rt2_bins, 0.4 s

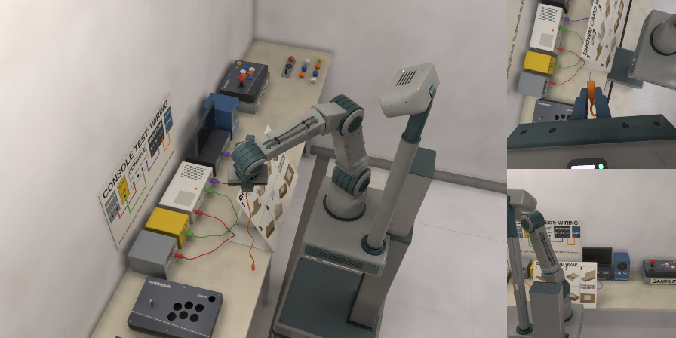R 339 332 475, 14 -36 -92, -93 -36 0, 11. Base. Camera 28 1195 1505, 22 -66 -72, -94 -33 1

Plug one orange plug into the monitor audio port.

0 158 119 160 127 128 160 243 128 128 128
